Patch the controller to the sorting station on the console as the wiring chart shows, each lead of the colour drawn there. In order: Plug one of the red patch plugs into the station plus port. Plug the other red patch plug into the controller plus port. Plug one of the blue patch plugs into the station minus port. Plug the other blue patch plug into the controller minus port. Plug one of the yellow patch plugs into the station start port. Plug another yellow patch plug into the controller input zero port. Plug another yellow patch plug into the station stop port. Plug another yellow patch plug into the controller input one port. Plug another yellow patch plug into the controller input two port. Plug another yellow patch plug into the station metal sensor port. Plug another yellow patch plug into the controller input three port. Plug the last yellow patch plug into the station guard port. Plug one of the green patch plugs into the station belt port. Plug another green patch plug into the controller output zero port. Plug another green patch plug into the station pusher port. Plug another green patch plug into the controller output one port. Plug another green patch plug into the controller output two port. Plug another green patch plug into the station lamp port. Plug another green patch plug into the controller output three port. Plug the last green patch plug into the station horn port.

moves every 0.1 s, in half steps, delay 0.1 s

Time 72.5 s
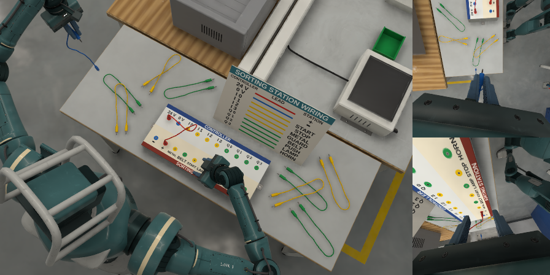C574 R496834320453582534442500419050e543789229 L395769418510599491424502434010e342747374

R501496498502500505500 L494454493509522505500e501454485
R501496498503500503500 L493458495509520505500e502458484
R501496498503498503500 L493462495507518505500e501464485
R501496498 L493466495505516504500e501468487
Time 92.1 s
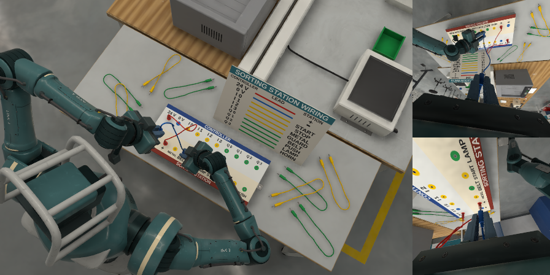C574 R481838334449579535443499418012e539803246 L469753328541587528443501582010e383706354

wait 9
R505502504 L499506502
R509506510502498501500 L499514504
R517510517 L498528506500502500500
R524514522500496500500 L495542507e498508510
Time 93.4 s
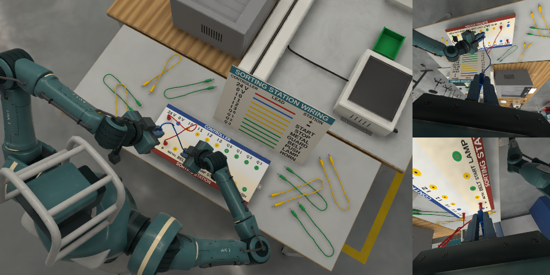C574 R482838335449579535443499418011e538803247 L469755328541587528443501582010e383707354

R532518527502496501500 L495558509500502500500e499512513
R539524534502496501500 L495568509500504500500e502518518
R543526538501494503500 L493576512500504500500e505522521
R541524539501494503500 L492578514500504500500e506524524
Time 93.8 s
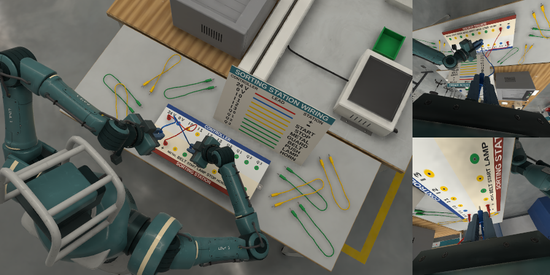C574 R488842341447578534446500416011e538804250 L468766330542587527445501583010e383710357

R535522539502496501500 L495578513498506499500e509526523
R524524537500496500500 L496578511e512526519
R509522538500496500500 L494580511500504500500e514528518
R496520539 L491578512500506500500e516530519
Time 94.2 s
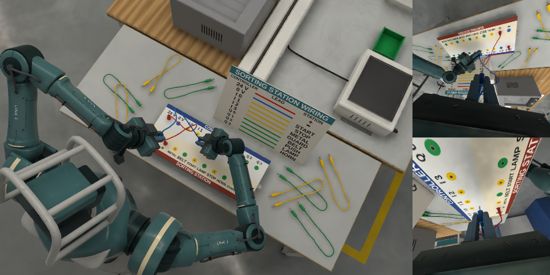C574 R496848349445577532450499414011e536807257 L466784333543587525448501585010e385715362

R484520541 L489572513500506500500e509530521
R474518541 L484566515500506500500
R467518537 L482560519500506500500
R468514533 L481554521500508500500
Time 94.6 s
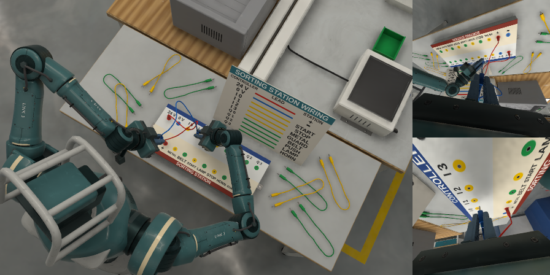C574 R491853359444577531451499413011e530810268 L463801336544587523452501588010e387724368

R470510529 L479550522500508500500
R469508525 L475548521500508500500
R471506521 L475546521500510500500e476528519
R473504520 L475546521500510500500
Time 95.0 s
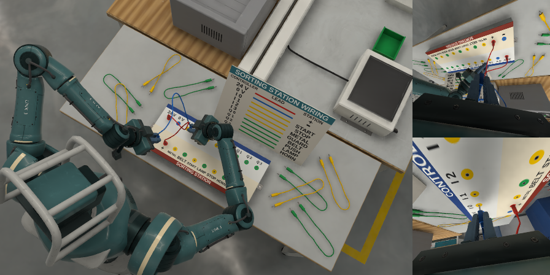C574 R485855364444577531450499413011e527812273 L459811340545587521457501590010e383730372

R474504518 L473546520500508500500
R474504518 L473546520500508500500
R474502518 L473546520502510501500
R474502518 L476542519502508501500
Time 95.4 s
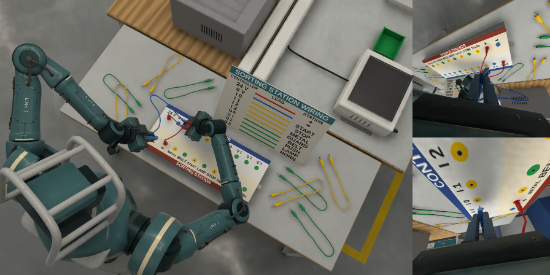C574 R480856368444577531450500413011e524813277 L453821345547587517463501593010e377737376

R477502515 L482534514500506500500
R482500513 L487526512500506500500e485514505
R488500508 L492520510
R494500504 L495512507500502500500
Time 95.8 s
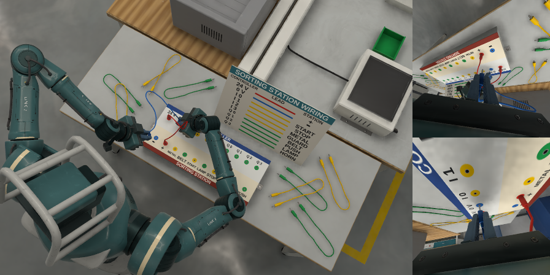C574 R475856371445577531450500413011e521813281 L449829348548587515469501595010e372743378

hold
R499500502
L500500500
hold
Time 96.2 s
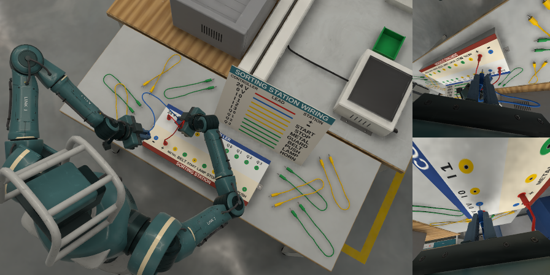C574 R474856372445577531450500413011e521813282 L448831349548587515470501595010e371744379

hold
hold
hold
R499504497502500501500
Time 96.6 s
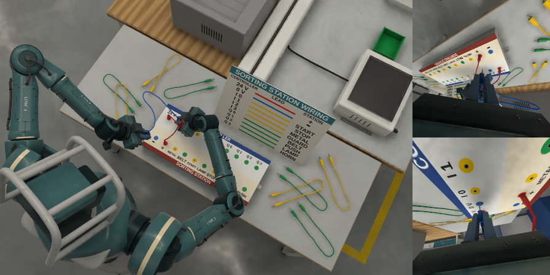C574 R474856372445577531450500413011e521813282 L448831349548587515469501595010e371744379

R499508497
R500508500502500501500
R499506502
R497506501
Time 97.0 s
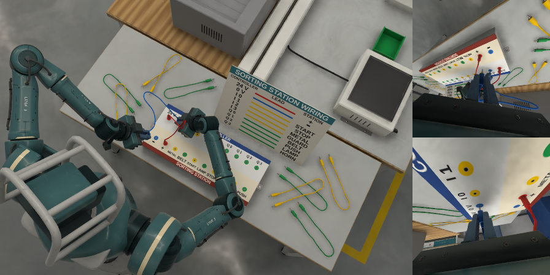C574 R474857372444576532450500413011e521814281 L448831349548587515469501595010e371744379

R498508499
R498510499
R500508500
R500506500
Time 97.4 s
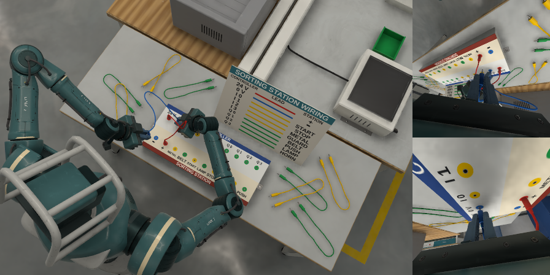C574 R473859372444576533450501413011e520815281 L448831349548587515469501595010e371744379

R500506500
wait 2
R500508500
R498512499
R498514499
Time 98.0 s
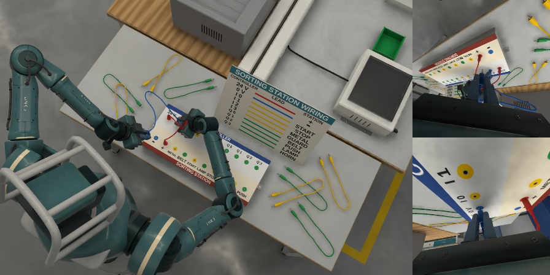C574 R473860372444576533450501413011e520815281 L448831349548587515469501595010e371744379

R498514499
R500516500
R500518500
R500520500
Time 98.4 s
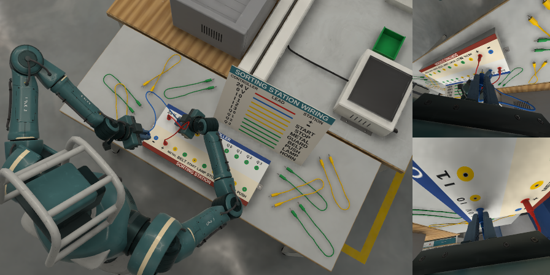C574 R473861372444576533450501413011e519815281 L448831349548587515469500595010e371744379

R500520500
R500516500
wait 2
R501512498
R501506498
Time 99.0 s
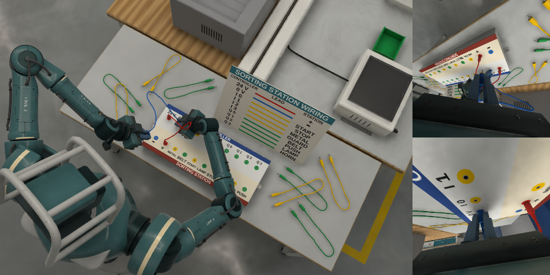C574 R473861372444576533450501413011e519815281 L448831349548587515469500595010e371744379

R501502498
R501500498
R501498498
hold
hold
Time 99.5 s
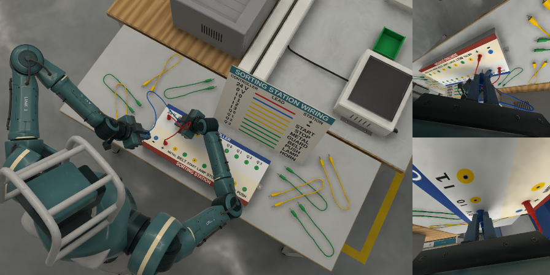C574 R473861372444576533450501413011e519815281 L448831349548587515469501595010e371744379

R501500498500500500519
hold
R500500500
hold
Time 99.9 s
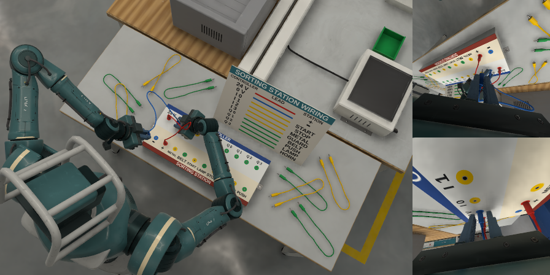C574 R473861372444576533450501413029e519816280 L448831349548587515469501595010e371744379

hold
hold
R508496495499500497500 L499504502500498500500
R519494488496500494500 L501510503501496498500
R530492482491500490500 L502518505501492496500
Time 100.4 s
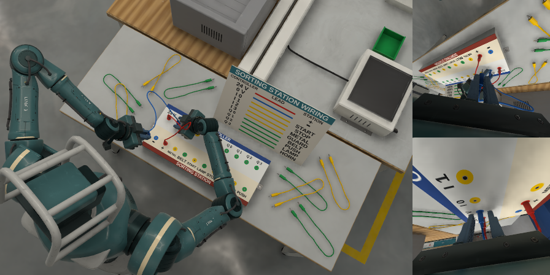C574 R475861371445577532450501413030e521815280 L448831349548586515469501595010e372745379

R536492477489500485500 L502522507502490494500
R539492476488500481500e526472499 L501524509505488493500
R538494478487500478500 L503526508505488493500
R538496478486500475500 L503526508503488493500
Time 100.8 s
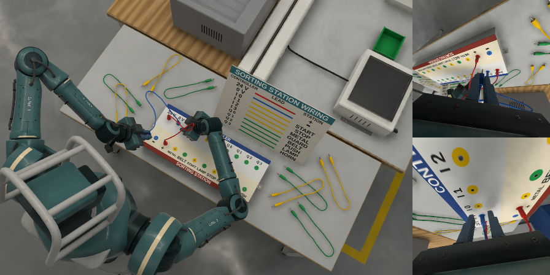C574 R481859367453584527450500413030e524811279 L449836350550584520462500593010e372751380

R537498476485498477500 L501526509503488493500
R537496476485500477500 L500524511503488493500
R539496476484500475500 L501524509505488493500e508536501
R539494476486500475500 L503526510505488493500e513534501
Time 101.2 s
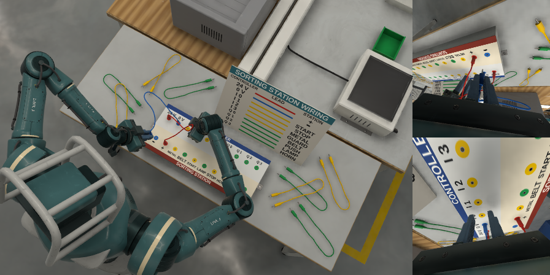C574 R490858362469594517450500413030e528806280 L449841352552581527454500589010e372760381

R539494476486500475500 L503528508503488493500
R542494475485500477500 L502526507502488494500
R542492475486500480500 L502524507504490495500e496544499
R546494470491500484500 L502522505501494496500e493544495
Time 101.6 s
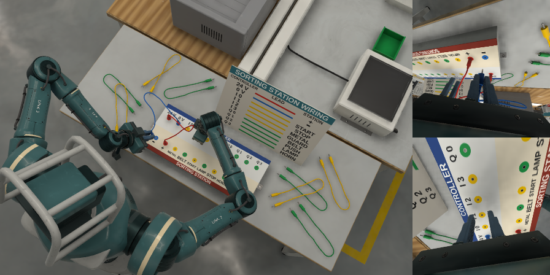C574 R499857357489599506450500413030e530800282 L450848354553577535445500584010e374771381

R550494470493500489500 L503522503501496498500e493536497
R553494469494500493500 L503522503
R554494471496500494500 L503522503
R554496469 L502520501
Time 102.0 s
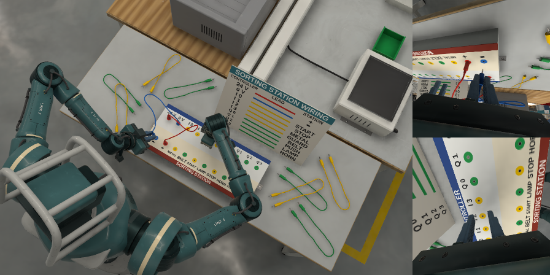C574 R509855351496600502450500414030e534799278 L450852355553577537443500582010e373776381

R554496471497500497500 L502518501
R541498477497500497500 L502514501
R527498485 L502510501
R514500490
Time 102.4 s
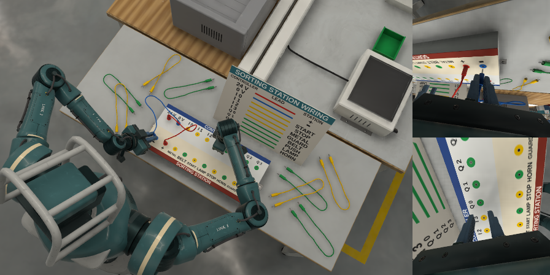C574 R520855345499600500450499413030e537797272 L451856356553577537443500582010e373779380

hold
R500500500
hold
hold
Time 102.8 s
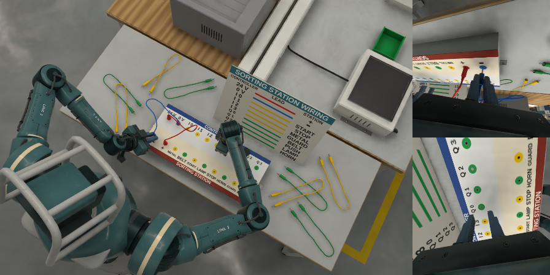C574 R522855344500600500450499413030e538796271 L451856355553577537443500582010e373779380

hold
hold
L501502503
L501506503
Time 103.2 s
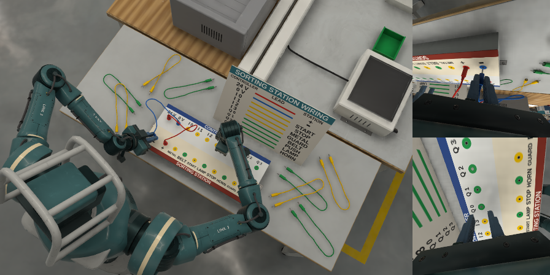C574 R522855344500600500450499413030e538796271 L451856356553577537443500582010e373779380

L502508501
L500506500
L500506500
L500508500
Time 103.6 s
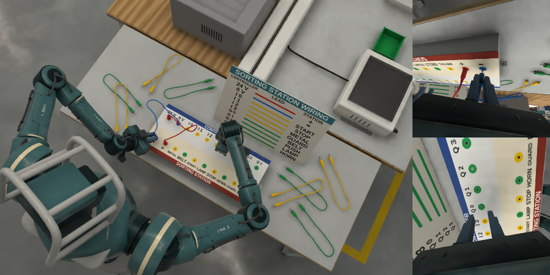C574 R522855344500600500450499413030e538796271 L451858356553577537443500582010e374780380

L501510498
L503512499
L502512501
hold
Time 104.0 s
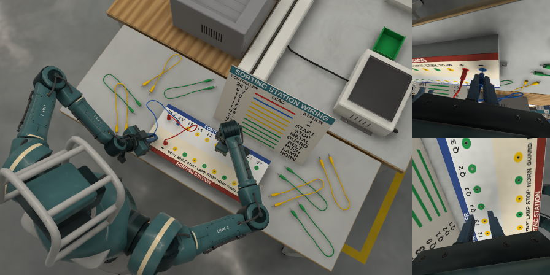C574 R521854344500600500450500413030e538796271 L451859356553576537443500582010e374781380

hold
hold
hold
L502504501
L504508501
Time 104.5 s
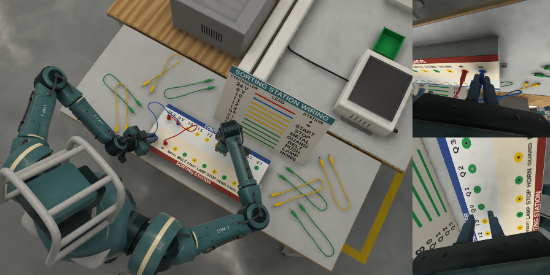C574 R521855344500600500450499413030e538796271 L451859356553577537443500582010e374781380

L504512501e491520496
L502512501e485524494
L502516501
L502518501
